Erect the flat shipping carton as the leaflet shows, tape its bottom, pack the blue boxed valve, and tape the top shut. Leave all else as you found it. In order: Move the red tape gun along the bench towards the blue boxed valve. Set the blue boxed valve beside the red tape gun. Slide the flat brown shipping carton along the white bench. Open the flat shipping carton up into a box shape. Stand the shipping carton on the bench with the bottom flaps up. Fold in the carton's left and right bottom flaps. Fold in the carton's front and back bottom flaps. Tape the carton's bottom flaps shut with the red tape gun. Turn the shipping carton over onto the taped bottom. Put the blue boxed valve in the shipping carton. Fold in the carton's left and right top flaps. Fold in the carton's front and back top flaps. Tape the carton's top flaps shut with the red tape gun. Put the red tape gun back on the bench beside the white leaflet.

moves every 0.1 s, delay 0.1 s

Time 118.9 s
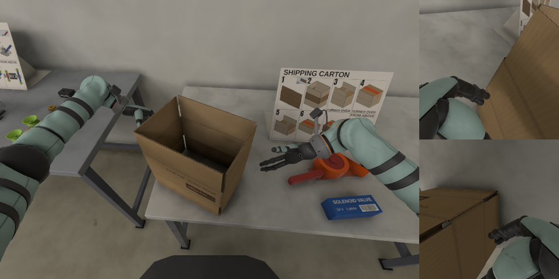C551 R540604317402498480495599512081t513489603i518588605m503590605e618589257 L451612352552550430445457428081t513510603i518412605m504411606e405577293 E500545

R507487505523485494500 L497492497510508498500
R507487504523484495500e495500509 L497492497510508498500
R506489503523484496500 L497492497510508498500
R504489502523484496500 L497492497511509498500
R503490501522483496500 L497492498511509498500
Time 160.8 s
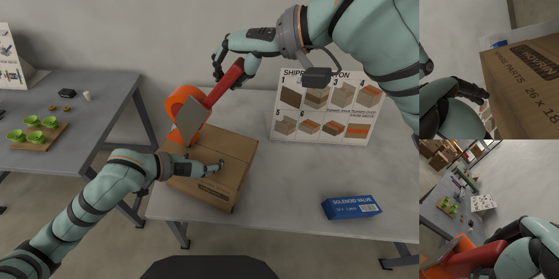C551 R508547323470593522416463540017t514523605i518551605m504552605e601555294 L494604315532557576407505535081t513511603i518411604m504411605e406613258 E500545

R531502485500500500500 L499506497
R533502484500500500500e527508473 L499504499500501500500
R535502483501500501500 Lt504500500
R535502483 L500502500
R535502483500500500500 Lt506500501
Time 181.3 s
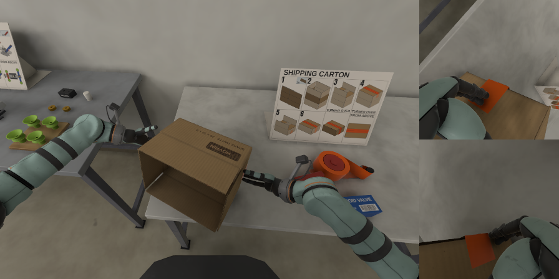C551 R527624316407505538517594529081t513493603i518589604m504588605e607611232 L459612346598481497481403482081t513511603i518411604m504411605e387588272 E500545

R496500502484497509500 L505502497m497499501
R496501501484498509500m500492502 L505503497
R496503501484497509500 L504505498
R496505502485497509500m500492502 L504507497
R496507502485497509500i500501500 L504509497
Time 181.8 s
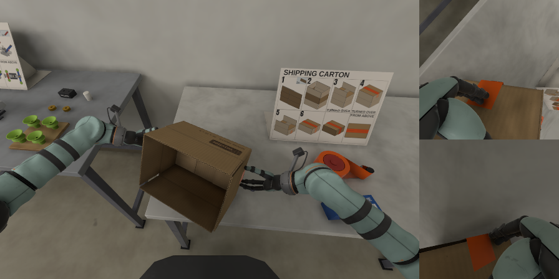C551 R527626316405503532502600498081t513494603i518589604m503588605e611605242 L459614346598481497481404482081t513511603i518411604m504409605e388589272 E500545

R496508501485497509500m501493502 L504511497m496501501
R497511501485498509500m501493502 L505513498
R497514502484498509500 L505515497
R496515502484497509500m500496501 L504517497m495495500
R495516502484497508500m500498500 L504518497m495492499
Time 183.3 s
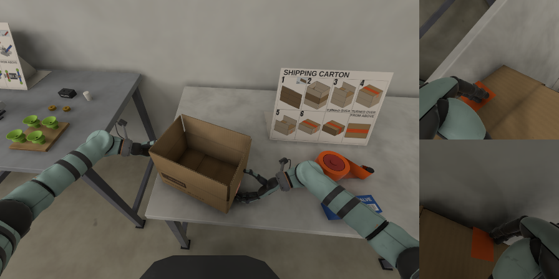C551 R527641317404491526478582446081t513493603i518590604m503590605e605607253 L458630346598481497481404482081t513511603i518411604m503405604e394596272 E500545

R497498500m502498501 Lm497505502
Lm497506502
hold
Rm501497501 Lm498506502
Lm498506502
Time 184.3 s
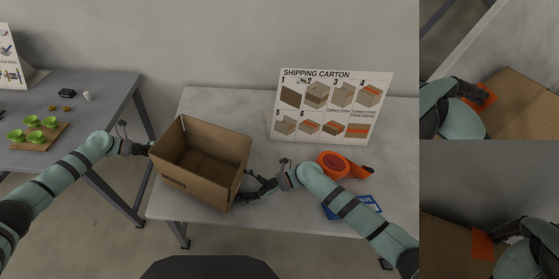C551 R527641317404491526478582447081t511493602i518590604m504590605e605607252 L458630346598481498481404482081t513511603i518411604m503410605e394596272 E500545

Rm500496501
Rt503501501 Lm499504502
Rm499497500
Rt503502500
Rm500498500
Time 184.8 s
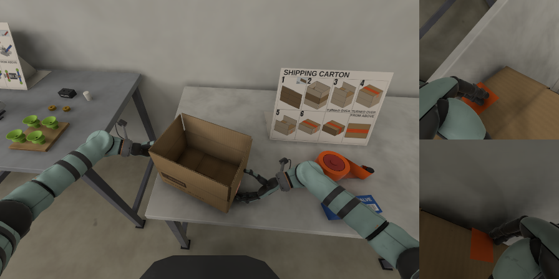C551 R527641317404491526478582447081t513492603i518590604m503588605e605607252 L458630346598481498481404482081t513511603i518411604m504411606e394596272 E500545

Lm498504501
Rm500499501
Rm500499501
hold
Rm501499501
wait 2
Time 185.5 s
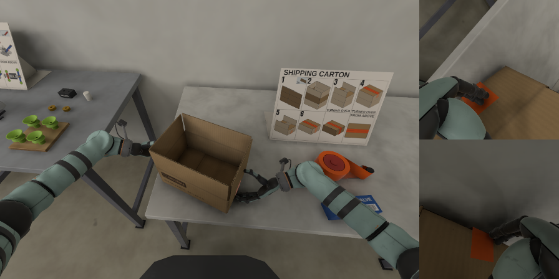C551 R527641317404490526478582447081t514493602i518590604m503589606e605607252 L458630346598481498481404482081t513511603i518411604m504411606e394596272 E500545

hold
Lm497504500
Rm500498500
hold
Lm498503501
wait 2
Lm498503502
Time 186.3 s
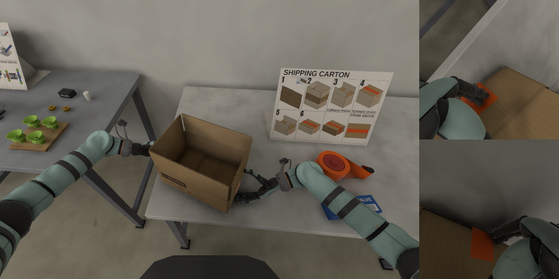C551 R527641317404490526478582447081t514493602i518590604m503590605e605607252 L458630346598481498481404482081t513511603i518411604m503411605e394596272 E500545

Rt501501500
Lm499503502
Rm501499500
hold
Rt501501501 Lm498505501
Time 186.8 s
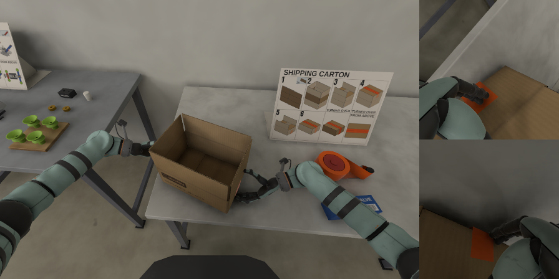C551 R527641317404491526478582447081t513493602i518590604m504590605e605607252 L458630346598481498481404482081t513511603i518411604m504409605e394596272 E500545

Lm498506501
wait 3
Lm498505502
Rm500500501
Rm499500501
hold
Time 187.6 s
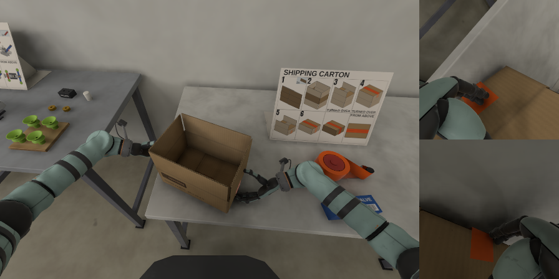C551 R527641317404490526478582447081t513492603i518590604m504589605e605607252 L458630346598481498481404482081t513511603i518411604m504410605e394596272 E500545

R502492498504499498500 L500492499
R509484495510499495500 L494483502
R515479492514499494500t500499500i500499500 L487477505499500498500m500501500
R518478491515498494500t499500502i500498501m500497500 L484476506m501497499e497493504
R519481492516497494500t499498500i500499500m500500499e514491485 L488482504504503500500m501496498e502499504
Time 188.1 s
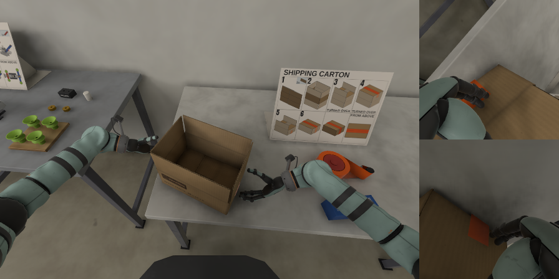C551 R530636315403493524483589458081t514493603i518589604m503589606e610604249 L455624348598479498479404483081t513511603i518411604m502415607e392593273 E500545

R520485495516496494500t499501501i500499500m500497499 L494492502512507502500m501497499
R523487497518494493500t499498500i499500500m500501500 L497496502519510503500
R526486496521492492500t499501501i500499501m500498500 L497496501523512504500
R528484495522490491500t500498500i500500501m500502500 L497496500525513504500
R529484495521490490500t500501500i500498501m500499500 L498496500526513504500
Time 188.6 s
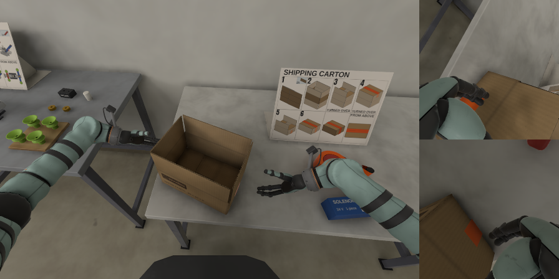C551 R543628312401501513499600490081t513491604i518589604m503587605e618597241 L451620349597487479479410461081t513511603i518411604m503411605e394593275 E500545

R529485496521489489500t500499500i501500500m500501500e509489487 L498496500525513504500
R529487496521489489500i500501500 L498496500525514504500
R528488495520488488500 L498496500525515504500
R528489495519488488500t500501500i500499500m500499500 L497496500525514505500
R528490495519487487500 L498495500525514504500
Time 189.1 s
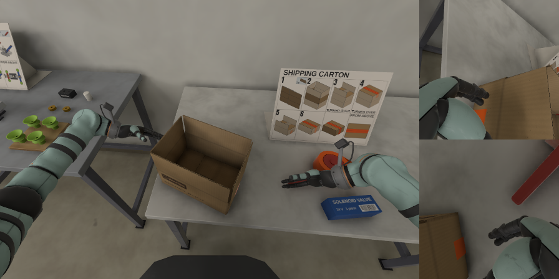C551 R559621309402521496518593532081t513491604i518588605m503588605e624590233 L450619349587511453470436429081t513511603i518411604m503411605e398592279 E500545

R528492495518487486500i500499500 L498495499524515504500
R528493495517487486500e503495489 L498496499524516504500
R528495495516486485500e501498489 L498496499524516503500
R527497495515485485500 L498495498524516503500
R527498495515485484500t500501500i500503499m500499500 L498495498524516504500
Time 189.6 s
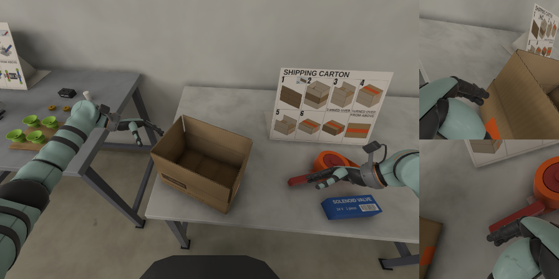C551 R576618307415550484528569567080t513492604i518583606m503587605e627585225 L448619349570543442450471418081t513511603i518411604m503411605e401591282 E500545

R526500494514485483500 L498496498524516504500
R526502494513485483500t500501501 L498496498524517503500
R526504495512485483500 L498496497523517503500
R526505494511485482500e495508491 L498496497523517503500
R526506494511484481500 L498496497523518503500
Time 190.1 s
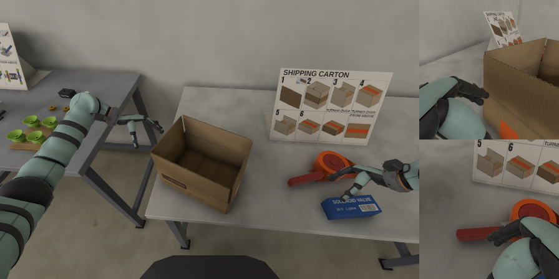C551 R592621304441578480522540589079t513493604i518583606m503586605e626585219 L446618349548573451427502432081t513511603i518411604m503411605e402591283 E500545

R526508494510484481500 L498496497522518503500
R526509494508484481500 L497497497522518502500
R525510494507484480500 L497497497522518502500
R523510494506486482500 L497497496520517502500
R520508495505488484500 L498497496518515502500
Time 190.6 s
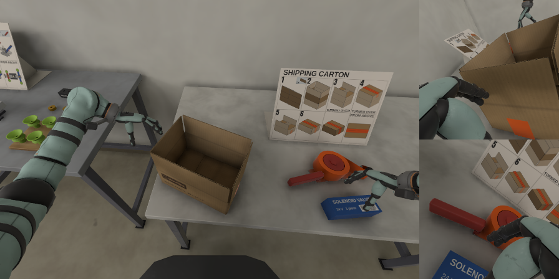C551 R608627301480596483502518598078t513494604i518583606m503586605e623589213 L444617348531592474408521467081t513511603i518411604m503411605e403592283 E500545

R513505497504492489500 L499497498512509501500
R505502498501497495500 L499499499504504500500
L499499499
hold
R499498499
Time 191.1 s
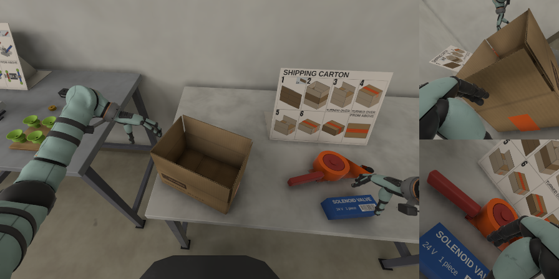C551 R615630300498599486493514599078t513494605i518583606m503586605e622591211 L444617348526596487404524486081t513511603i518411604m503411605e403593282 E500545

hold
hold
R499498499 L499498498
hold
R499498499
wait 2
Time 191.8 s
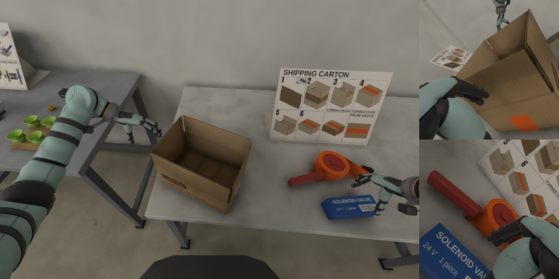C551 R615629300498599486493514599078t513494605i518583606m503586605e622591211 L444617348526596487404524486081t513511603i518411604m503411605e402593282 E500545

R500513498e492512499
R500527497
R500529498
R500525498500499500500
R500521499
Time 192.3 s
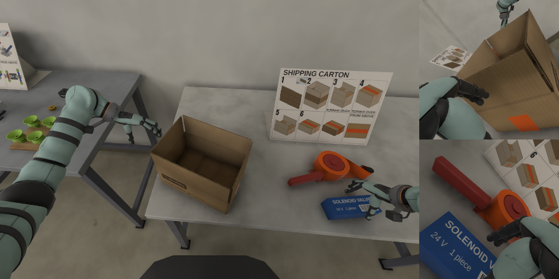C551 R615639300498599486493514599078t513494605i518583606m503586605e618596210 L444617348526596487404524486081t513511603i518411604m503411605e402593282 E500545

R499518499
R499510499
hold
hold
Rt500503500i500502499m500497500
Rt500505500i500500499m500495500
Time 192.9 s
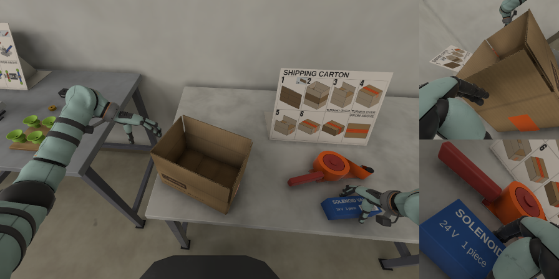C551 R615647300498599486492514599078t513494605i518583606m503586605e615600210 L444617348526596487404524486081t513511603i518411604m503411605e402593282 E500545

Ri500500499
Rt500504500i500501499m500495500
Rt500504500i500503499m500495500
Rt500504500i500503498m500495500
Rt500504500i500508498m500495500
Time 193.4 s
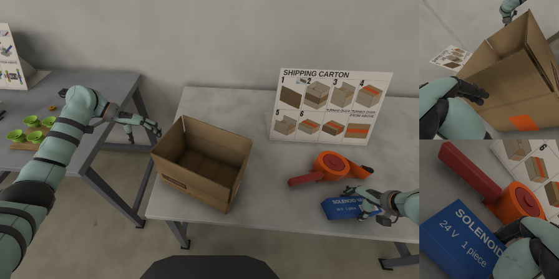C551 R615647300498599486492514599066t513501605i517579607m503578605e615600210 L444617348526596487404524486081t513511603i518411604m503411605e402593282 E500545

Rt500504500m500495500
Rt500504500m500495500
Rt500504500m500495500
Rt500504500m501500500
Rt500504500
Rt500511500i500493502m500496500
Rt501523497i500484503m500490498
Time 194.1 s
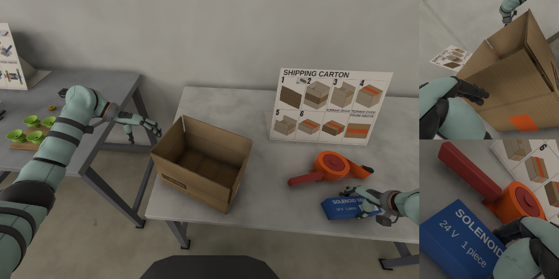C551 R615647300498599486492514599062t513506605i518587605m504574605e615600210 L444617348526596487404524486081t513511603i518411604m503411605e402593282 E500545

Rt502532493i499477503m500486497
Rt502529493
Rt502530492i500485500m500481497
hold
Rt501530492
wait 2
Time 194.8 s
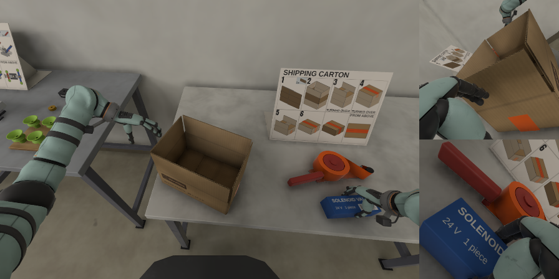C551 R615647300498599486492514599051t514511605i517575607m503574605e615600210 L444617348526596487404524486081t513511603i518411604m503411605e402593282 E500545

R500482499e505495501
R500465499e512486501
R500457499e515480501
R499459499e515479502
R499475499e510487502 L499499499
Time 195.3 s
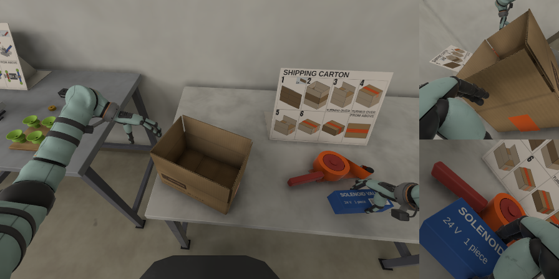C551 R615634300498599486492514599051t514511605i517575607m503574605e618595210 L444617348526596487404524486081t513511603i518411604m503411605e402593282 E500545

Re504496502
hold
hold
R499497499
hold
R499490499500497500500
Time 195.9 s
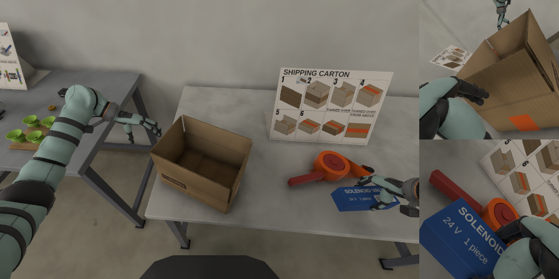C551 R615630299498599486492514599051t514511605i517575607m503574605e621591210 L444617348526596487404524486081t513511603i518411604m503411605e402593282 E500545

R500478499500492500500
R497465500500489500500
R492455501500489500500
R486451502500489500500
R479452504500490500500e513472517
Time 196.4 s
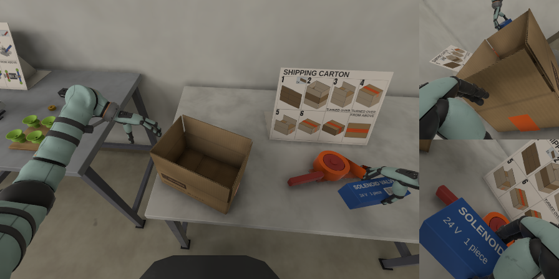C551 R614616300500599486478514596051t514511605i517575607m503574605e627582212 L443617348526596487404524486081t513511603i518411604m503411605e402593282 E500545

R472456506500491500500t500530492
R465461508500491500500
R459471510499491500500
R454482511499491500500
R450490512500491501500e503480535
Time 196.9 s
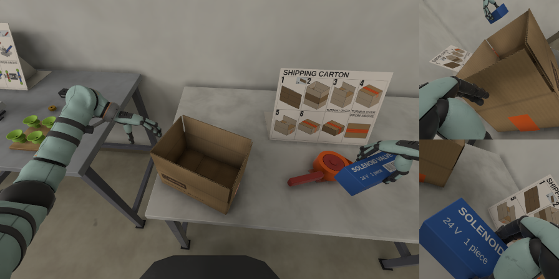C551 R597595304504599485460515591051t513511605i517575607m503574605e633565224 L444617348526596487404524486081t513511603i518411604m503411605e402593282 E500545

R449494512501491501500e499485540
R450496511501491501500e496493542
R450497511500492501500e490507549
R449497512500493501500e485516553
R448498512501492501500e480520553
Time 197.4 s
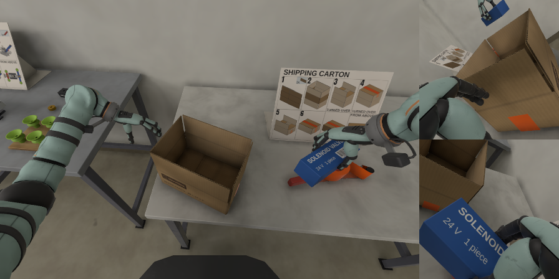C551 R571593311507599485446516583051t513511605i517575607m503574605e632559247 L444617348526596487404524486081t513511603i518411604m503411605e402593282 E500545

R448497512501492501500e475519552
R448497512500492501500e470516551
R448497512500492501500e466514548
R448497512501492501500e462512545
R449497511501492500500e460509541
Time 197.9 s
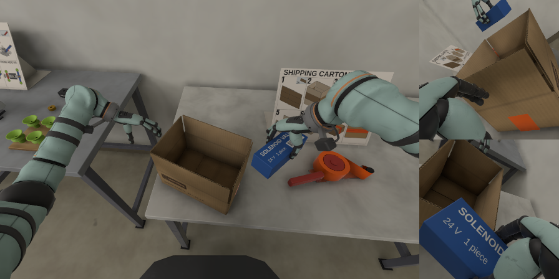C551 R543593318509599486434516573051t513511605i517575607m503574605e617567275 L444617348526596487404524486081t513511603i518411604m503411605e402593282 E500545

R449498511501492500500
R449498512500492501500
R449498511500491501500
R449497511501489501500e452506525
R449497511501488501500e450506521
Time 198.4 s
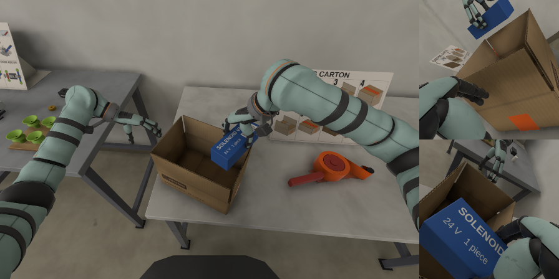C551 R515593325511598487423517562051t513511605i517575607m503574605e595570295 L444617348526596487404524486081t513511603i518411604m503411605e403593282 E500545

R455498510500487501500e455503516
R466498507500485500500e464502511
R478498503501488501500
R491498500501495501500
hold
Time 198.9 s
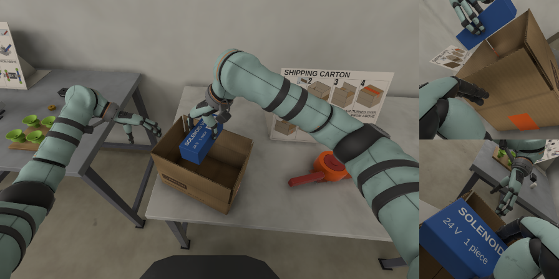C551 R495593330514598489411518541051t513511605i517575607m503574605e574571302 L444617347526596487404524486081t513511603i518411604m503411605e403593281 E500545

hold
hold
Rt500529492m501481496
hold
R502498500
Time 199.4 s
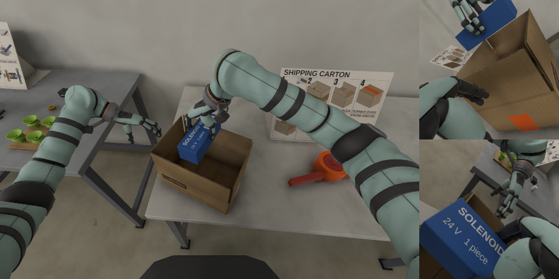C551 R494593331514598489410517541051t513511605i517575607m503574605e573571303 L444617347526596487404524486081t513511603i518411604m503411605e403593281 E500545

hold
hold
hold
R500516499
R500534499
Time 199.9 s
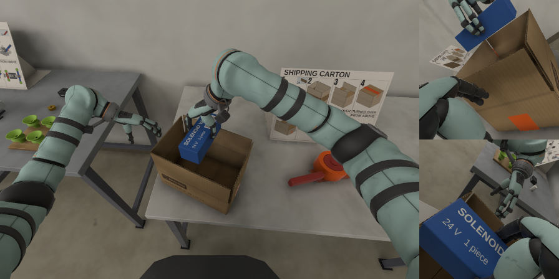C551 R494593331514598490410517541051t512511604i518575607m503574605e574571302 L444617347526596487404524486081t513511603i518411604m503411605e403593281 E500545

R501539499
R502538499
R501537498
R500536498e496526487
R501536499
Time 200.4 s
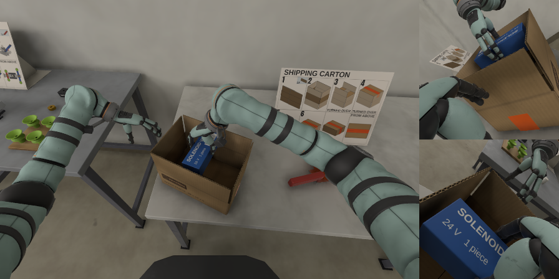C551 R494615331514598489410517541051t512511604i518575607m503574605e574585297 L444617347526596487404524486081t513511603i518411604m503411605e403593281 E500545

R501536498
R501534499
R501531499
R501527499t502530493i499487500
R501524499
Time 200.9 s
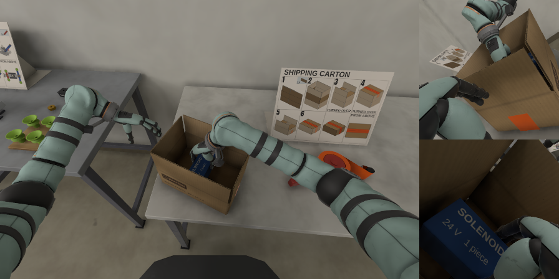C551 R494635331514598489410517541051t512511604i518575607m503574605e572596290 L444617347526596487404524486081t513511603i518411604m503411605e403593281 E500545

R501520498
R501515499t502523496i500490501m500486498
R500507499t500508499i500497500m500495499
Rt500499500i500501500m500501500
Rt499499500i500501500
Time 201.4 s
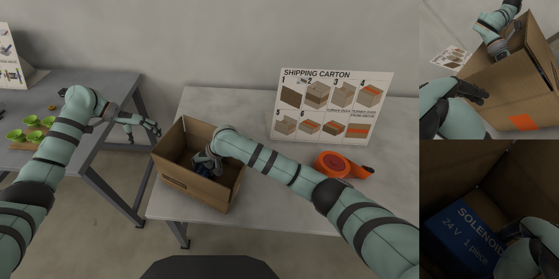C551 R494646332514598490410517541052t513510604i517575607m503574605e570600287 L444617348526596487404524486081t513511603i518411604m503411605e403593282 E500545

Rt500499500i500502500m500502500
Rt500499500i500502500m500502500
Rt500494499i500504499m500506500
Rt500484499i500507498m500509500
Ri500508498m500506500
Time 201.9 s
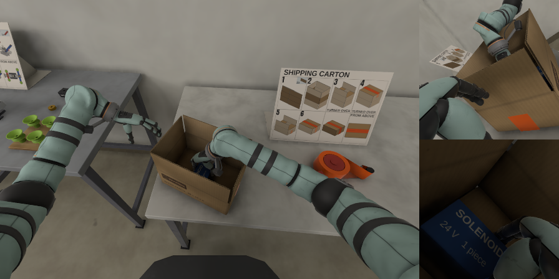C551 R494646332514599490410517541060t512507604i517579607m503578605e570600287 L444617348526596487404524486081t513511603i518411604m503411605e403593282 E500545

Rt500491500i501509498
Rt500499500i501508498
hold
hold
R501484499
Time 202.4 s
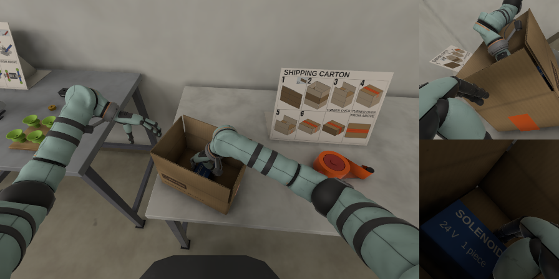C551 R494646332514599490410517541079t512494604i518588605m503584605e570600287 L444617348526596487404524486081t513511603i518411604m503411605e403593282 E500545

R501468499i500499500
R501460499i500498501
R501458498t500498500i500499500m500502500
R501456498i500499501
R501455499m500503500e500479513
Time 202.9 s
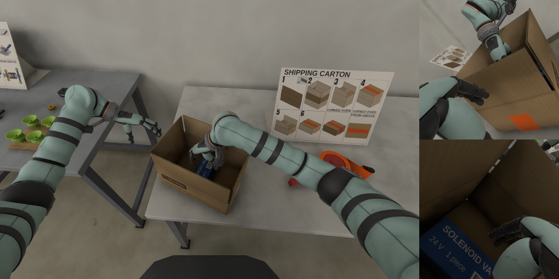C551 R494630331514599490410517541079t512494604i518587605m503584605e573593292 L444617347526596487404524486081t513511603i518411604m503411605e403593281 E500545

R501454499t501498500i500501500m500503500
R501453499
R501453499t501497499i500502499m500503500
R503456498500499500500
R517472494501498503500
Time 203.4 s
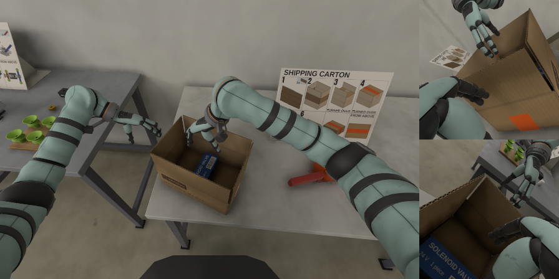C551 R494608331514599490410517541081t513491604i518588605m503588606e574579299 L444617348526596487404524486081t513511603i518411604m503411605e403593282 E500545

R533490491503498507500e534511485
R546498488505497510500e545523473
R553501486506496511500e550525463
R555504485506495512500e549526454
R554507483507495513500e545527445
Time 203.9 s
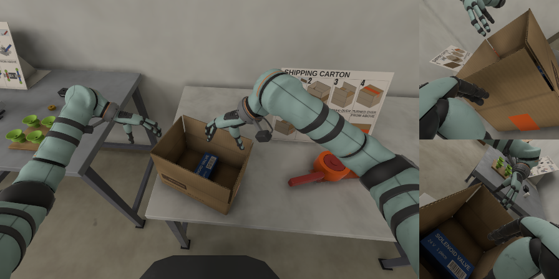C551 R512598326500600498407501537081t513489603i518586605m503590606e593583289 L444617347526596487404524486081t513511603i518411604m503411605e403593281 E500545

R552513481509495515500e538532434
R547520479510494517500e526537426
R538531476512494519500e508543421
R528539475514495519500e490545421
R516540478513496517500e477538433
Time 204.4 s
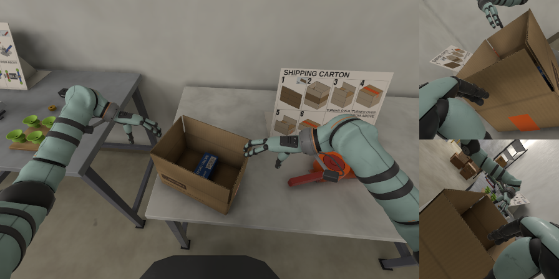C551 R537607316468594515409465523081t513489603i518586605m503590606e610603252 L444617348526596487404524486081t513511603i518411604m503411605e402593282 E500545

R507536482510498514500
R502522489505499508500
hold
hold
hold
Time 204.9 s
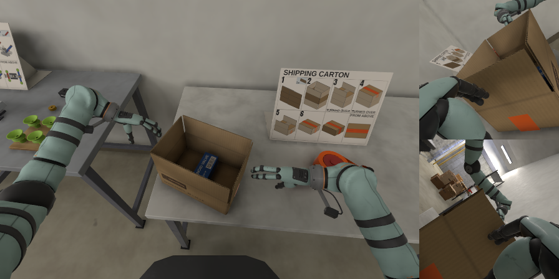C551 R541621310448581526418444512081t513489603i518586605m503590606e601615230 L444617348526596487404524486081t513511603i518411604m503411605e403593282 E500545

R485499506499500497500 L516499491501500501500
R470499513498500494500 L530501483
R468502514496500492500 L532506482501501502500
R472506513495501491500e489502531 L529510484501501502500
R477511511495501489500e489500529 L524515487501500503500
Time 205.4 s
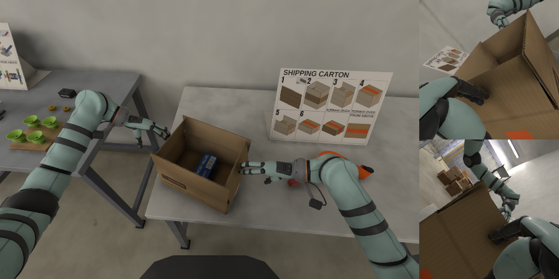C551 R531622314455586523414451514081t513489603i518586605m503587605e599615240 L454618343524596488403522486081t513511603i517412605m503411605e404598279 E500545

R481513509494500487500m500503500e492497529 L519519490502500504500
R487514506493500486500 L513521493503501505500i502498500
R493516503492500485500m500505499 L507522495503501507500e510511495
R497514501492500484500 L503519497504501509500m500499500e509508496
R501512499492500484500i500503499 L499517499505500511500i500499500m501499500
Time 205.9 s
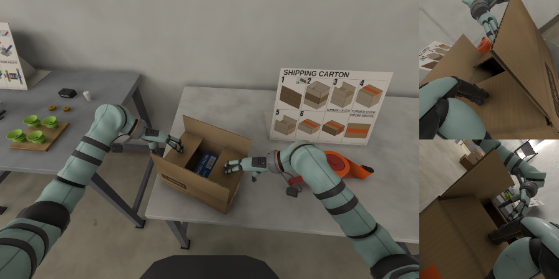C551 R523630318477597512405475519081t513489603i518586605m503589605e595613254 L462628339516598493402515487081t513511603i518411604m503411605e409605275 E500545

R503509498492500484500 L497513501505500512500i500499500
R504506497492500484500i500502499m500499500 L495509502506500513500
R505503497493500485500m500498501 L494506502507500515500m500502501
R506500497493500485500i501499500 L494503502507500516500m499503501
R506499496492500484500i501498501m500497501 L493501503507500516500m498505502
